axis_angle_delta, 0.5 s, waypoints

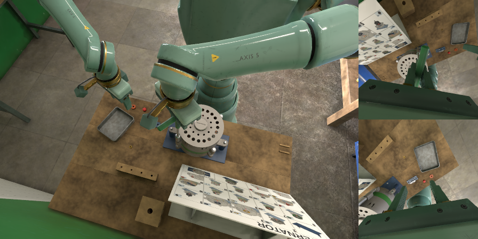R 404 -297 982, 0 0 -100, -41 -91 0, 58. L 467 -82 1092, 0 -1 -100, -61 -79 1, 14. Base. Camera 675 -20 1574, -40 -11 -91, -28 96 0

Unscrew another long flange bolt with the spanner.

right position: 0.0 0.0 0.0; rotation: 0.20 -0.28 0.94 0.4
left position: 0.0 0.0 0.1; rotation: 0.01 0.00 1.00 63.9; gripper: 0.0
base: 0.0 0.0 -0.1
